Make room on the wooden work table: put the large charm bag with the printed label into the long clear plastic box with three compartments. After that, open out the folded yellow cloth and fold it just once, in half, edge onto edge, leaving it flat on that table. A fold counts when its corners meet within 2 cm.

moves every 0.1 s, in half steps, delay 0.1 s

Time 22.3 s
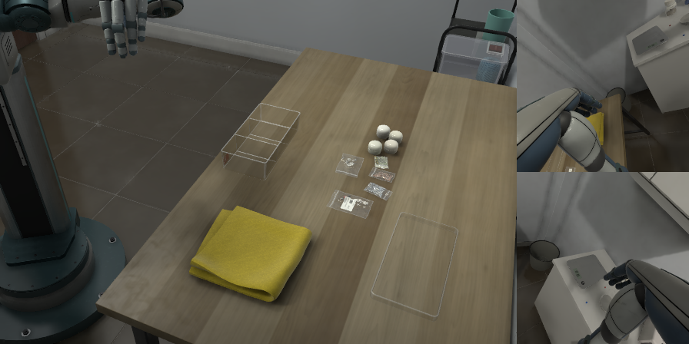C539 R347576406501600499504499400093t515490622i521603619m504605623r487605619l472601598e265543462 L445590450500600500495500600093t515510622i521397619m504395623r487394619l472398598e446603534

hold
L502500499
L511504492501500494500
L529512481501500487500
L549520469501500477500
L566526459503502468500
L586532452508504457500
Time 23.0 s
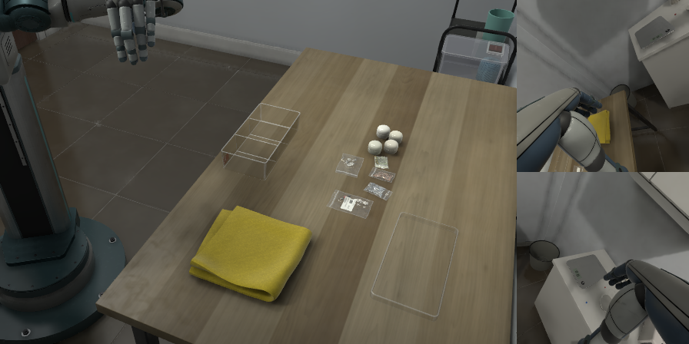C539 R347576406501600499504499400093t515490622i521603619m504605623r487605619l472601598e265543462 L453593445512599501495500600093t515510622i521397619m504395623r487394619l472398598e447601533

L605536450511504444500
L622538450516508434500
L638536451526512424500
L647530456536516414500
L650520461546524404500e497474472
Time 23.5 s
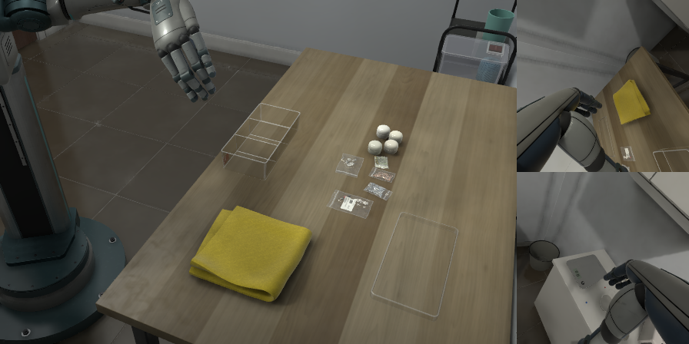C539 R347576406501600499504499400093t515490622i521603619m504605623r487605619l472601598e265543462 L487602432565575514499483598093t515510622i521397619m504395623r487394619l472398598e447596525

L644506466557530398500
L634488466569536392500
L612482457585540390500e494478465
L588474448599544388500e495480459
L563476437610546387500e492482462
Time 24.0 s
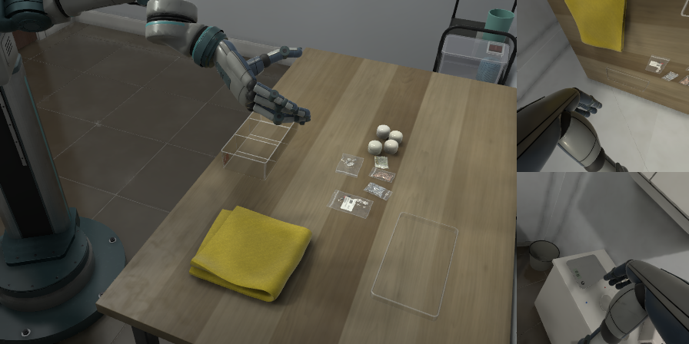C539 R347576406500600499504499400093t515490622i521603619m504605623r487605619l472601598e265543462 L523597421598480503484430569093t515510622i521397619m504395623r487394619l472398598e445589515

L535492427621548388500e490482460
L515514422629548392500e489484461
L501542427634546396500e489488461
L496568441640546400500e487488462
L498588464640540410500e485488466
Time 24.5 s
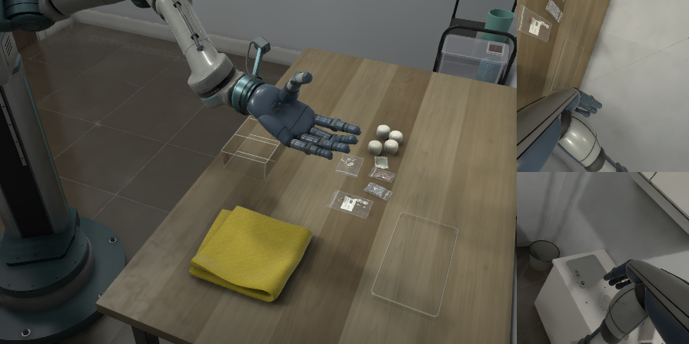C539 R347576406501600499504499400093t515490622i521603619m504605623r487605619l472601598e265543462 L527600399534458416421439499093t515510622i521397619m504395623r487394619l472398598e442585504

L508598494637536416500e487490465
L521594522632532423500
L534584547628526428500
L543562562618522438500
L547538570605516447500
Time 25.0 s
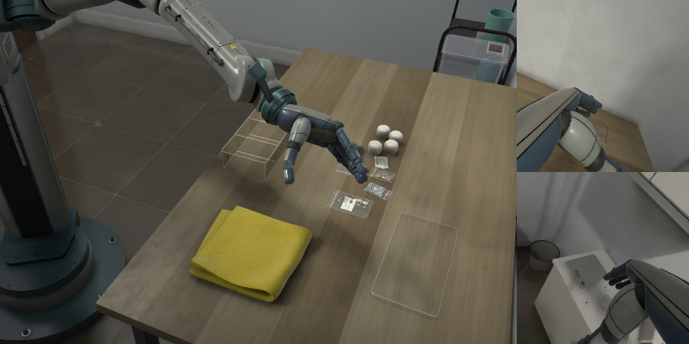C539 R347576406501600499504499400093t515490622i521603619m504605623r487605619l472601598e265543462 L531628403511562422402519501093t515510622i521397619m504395623r487394619l472398598e438583495

L547518574594510453500
L543498568580506461500
L536486558566504469500
L525486544551502478500
L517488530535500484500
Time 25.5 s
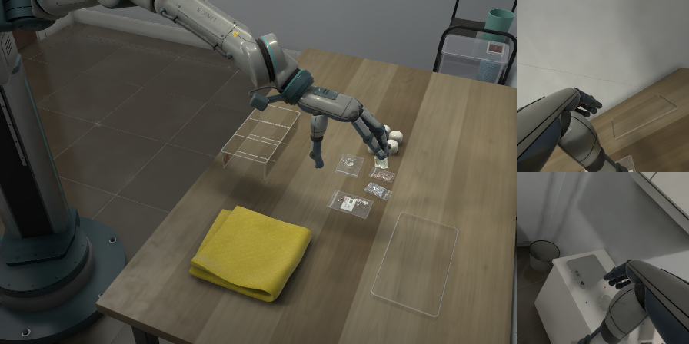C539 R347576406501600499504499400093t515490622i521603619m504605623r487605619l472601598e265543462 L543631423537591483415541534093t515510622i521397619m504395623r487394619l472398598e435582489

L508492514517500493500
L504496505506500498500
hold
hold
L499516498t500498500i500502501m500502500r500502500l500502501
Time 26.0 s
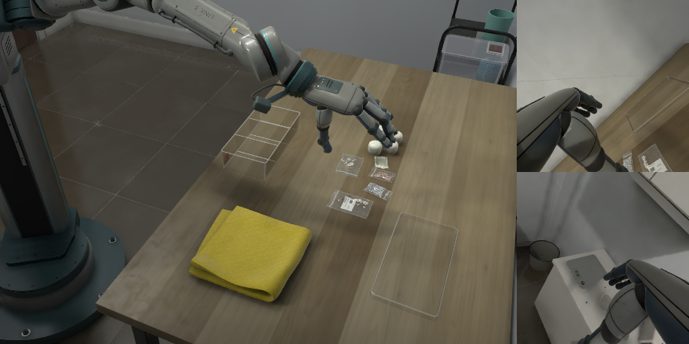C539 R347576406501600499504499400093t515490622i521603619m504605623r487605619l472601598e265543462 L545629426542591494417540539093t515510622i521397619m504395623r487394619l472398598e435582489

L500530500t500488500i500511503m500512500r500512500l500508504
L500542500r500512500e503516498
L500548500t500489500i500510503m500512500r500511500
L500554500t500488500i500509502m500512500r500510500l500506502
L502552499t500489500i500516501m500512500r500511500l500506502
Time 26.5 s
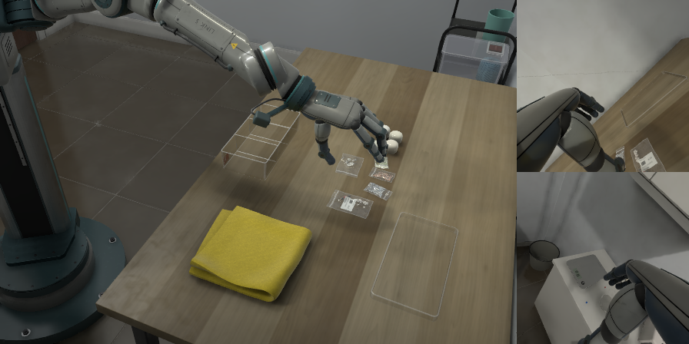C539 R347576406501600499504499400093t515490622i521603619m504605623r487605619l472601598e265544462 L545639427542591494417540539075t515498622i521408622m504408623r488407620l472406602e435586487

L502552499t500490500i500511501m500512500r500511500
L500550500498498501500t500494500i500509500m500505500r500510500l500503501
L500544500t500495500i500500499m500505500r500504500l500503501
L500534500500500500500t500495500i500500499r500503500
L500518500t500499500m500501500l501505502
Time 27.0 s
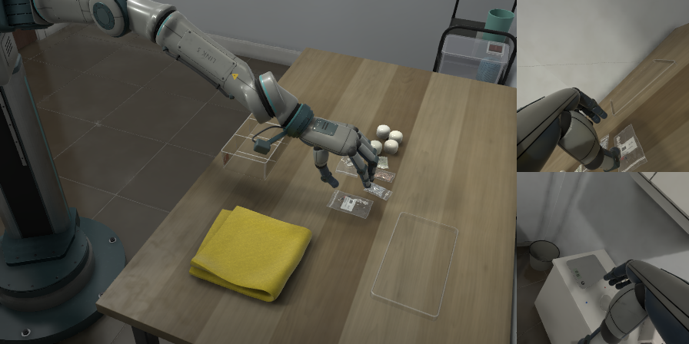C539 R347576406501600499504499400093t515490622i521603619m504605623r487605619l472601598e265544462 L545652426541591494417540538049t515485622i521421623m504421623r488421620l472413604e436594484

L500506500t500495499i500507500m500504499l501507502
Lt500500499i500502501m500501500l500497499
Lt500493498i500505500m500503499l500504501
Lt500501500i500498500m500499500l500501500
L500504500i500499500l500506502
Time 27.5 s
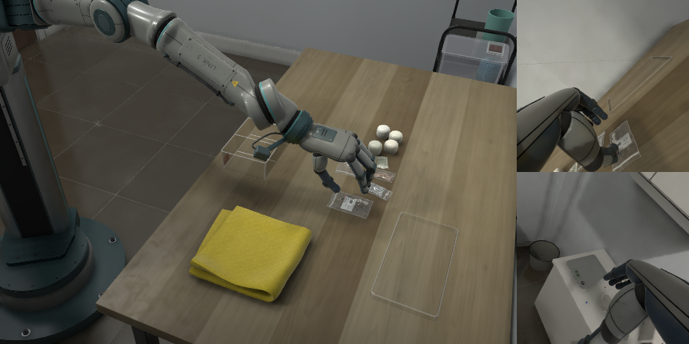C539 R347576406501600499504499400093t515490622i521603619m504605623r487605619l472601598e265544462 L545654426541591494417540539040t515480621i521425623m504424622r488422620l472416606e435594484

L500508500
L500510500
L500510500
L500510500
L500510500
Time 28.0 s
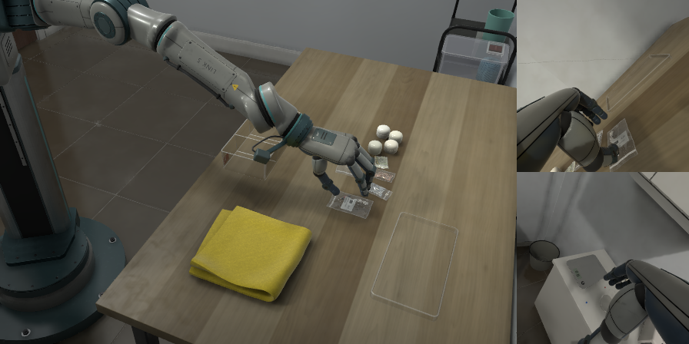C539 R347576406501600499504499400093t515490622i521603619m504605623r487605619l472601598e265544462 L545656426541591494417540539044t515482622i521423623m504423623r488422620l472421607e435596483

L500510500
L500510500
L499510498
L500510500
L500500500
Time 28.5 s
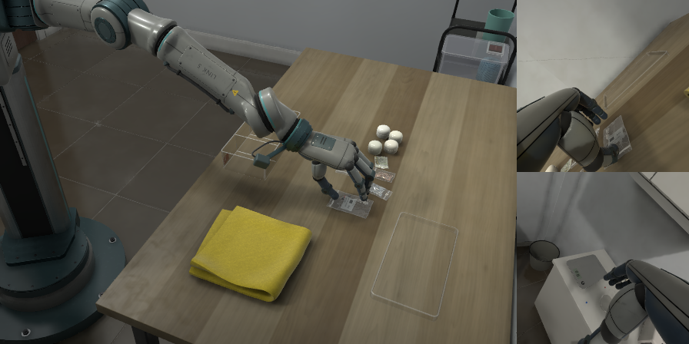C539 R347576406501600499504499400093t515490622i521603619m504605623r487605619l472601598e265544462 L545658426541591494417540539043t515481621i521423623m504423623r488422620l472421607e435598483

hold
Lt500501501
hold
hold
hold
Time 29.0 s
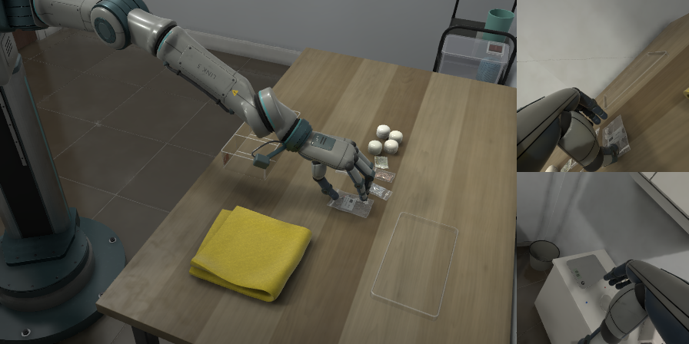C539 R347576406501600499504499400093t515490622i521603619m504605623r487605619l472601598e265544462 L545658426541591494417540539043t515481622i521423623m504423623r488422620l472421607e435597483

hold
L495504504504500505500
L488504507507502512500
L478506511510502520500t499503500
L472504513513500525500
L469502513515500527500
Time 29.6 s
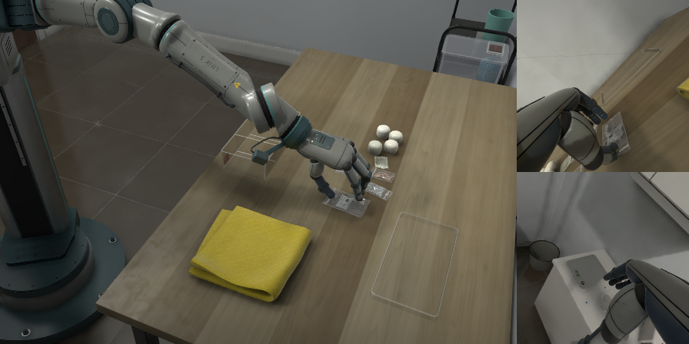C539 R347576406501600499504499400093t515490622i521603619m504605623r487605619l472601598e265544462 L542659428531595499413529541042t515479622i521423623m504423623r488422620l472421607e438595487

L469500513512500526500t499504500
L468500514511500524500t500501500
L468502514509500523500t500499500
L472506513509500518500
L477506512508500514500
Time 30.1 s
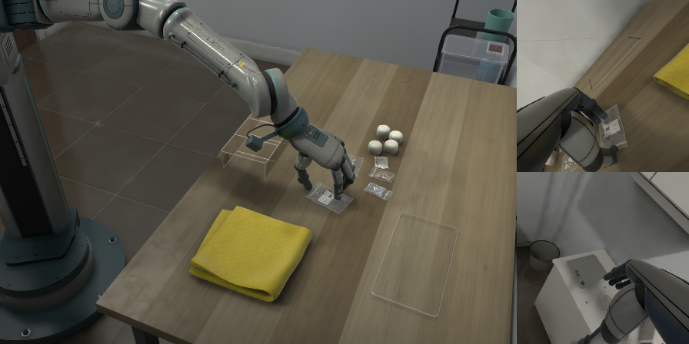C539 R347576406501600499504499400093t515490622i521603619m504605623r487605619l472601598e265544462 L533660432509599509410505542045t515483622i521423623m504423623r488422620l472421607e439593490

L485504506
hold
hold
hold
L505496496497508500500
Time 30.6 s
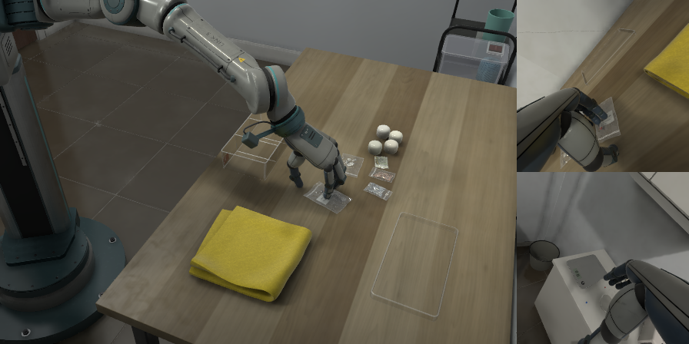C539 R347576406501600499504499400093t515490622i521603619m504605623r487605619l472601598e265544462 L530660434505599512409499543044t515482622i521423623m504423623r488422620l472421607e439591491

L510494493497516500500
L512496493498518497500
L513500491496518495500
L510500493498512497500
hold
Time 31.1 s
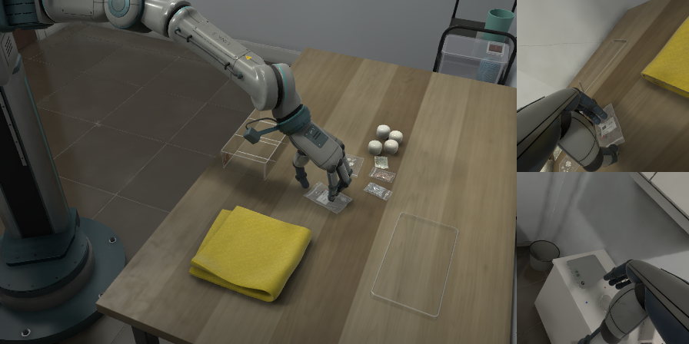C539 R347576406501600499504499400093t515490622i521603619m504605623r487605619l472601598e265544462 L533659432509599509417502555044t515482622i521423623m504423623r488422620l472421607e440596492

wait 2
L500502500
L500504500
L500506500
L500508500
L500508500
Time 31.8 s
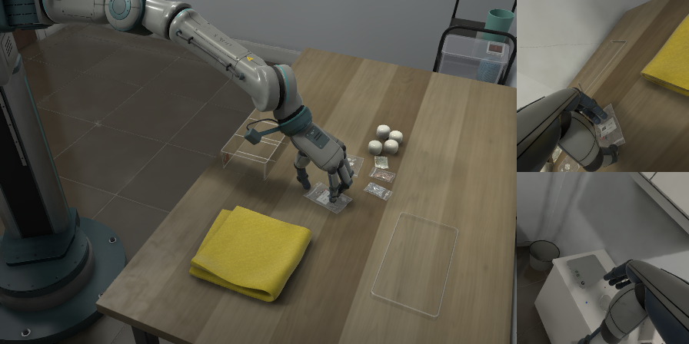C539 R347576406501600499504499400093t515490622i521603619m504605623r487605619l472601598e265544462 L533660432509599509417503555044t515482622i521423623m504423623r488422620l472421607e440596492

L500506500
L500508500
Lt501500500
Lt501495500i500506500m500504500r500506500l500505501
hold
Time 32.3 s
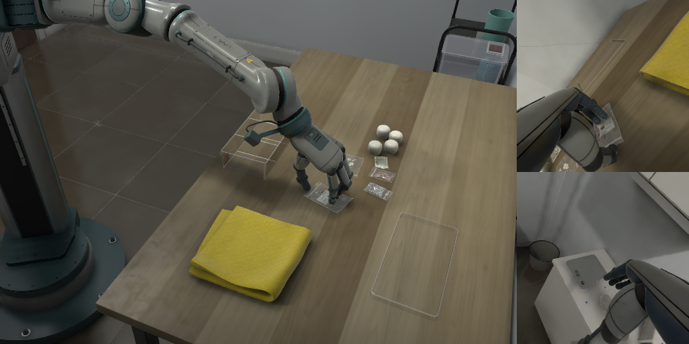C539 R347576406501600499504499400093t515490622i521603619m504605623r487605619l472601598e265544462 L533661432509599509417503555043t514482622i521424623m504424623r488423620l472422607e440597492

Li500507500m500504500r500506500l500505501
Li500507500m500504500r500506500l500505500
L503510500t501495500i500507500m500504500r500506500
Lt501500500i500507499m500504500r500506500l500503500
Li500507499m500504500r500506500l500505500
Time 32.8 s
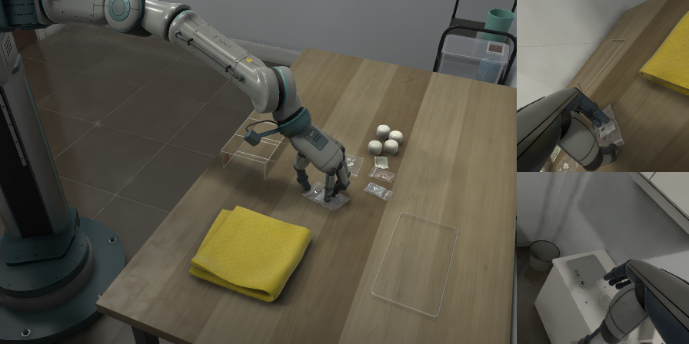C539 R346575406501600499504499400093t515490622i521603619m504605623r487605619l472601598e265544462 L532661432509599509417502555033t514480622i521435623m504430623r488433620l473430608e440597492

Li500506499m500504500r500506500l500506500
Li500503500m500504500r500506500
L502508499m500504500r500506500l500505500
Li500503499m500504500r500506500l500505500
L502510499i500504499m500504500r500506500
